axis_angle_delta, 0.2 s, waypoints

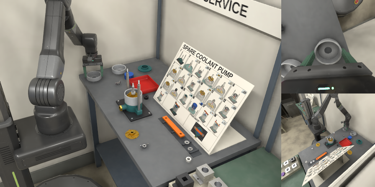R 385 393 27, 0 0 -100, -94 35 0, 87. Base. Camera -43 -1059 873, 38 74 -55, 89 -46 0

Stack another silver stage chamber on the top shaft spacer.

position: 0.1 -0.7 1.5; gripper: 7.7
base: 0.0 0.0 0.0
